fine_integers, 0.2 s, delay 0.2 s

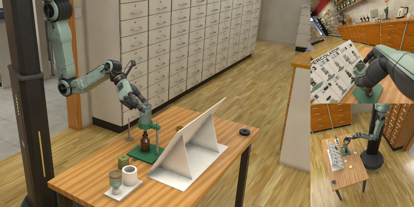R 275 -517 248, 53 -51 -68, -69 -72 -1, 36, tips 19 18 149, 19 93 150, 8 54 76, -14 51 67. Base. Camera -514 -1782 884, 52 77 -38, 83 -55 2
27547,-51677,24849,24440,-9833,10762,3582,1898,1832,14857,1919,9278,14961,797,5370,7605,-1353,5138,6694,0,0,0

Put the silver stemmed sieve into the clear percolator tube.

27561,-51702,24830,24441,-9838,10763,4891,1892,1008,14861,1913,10280,14967,797,5202,8500,-1351,4970,7339,-1,0,5
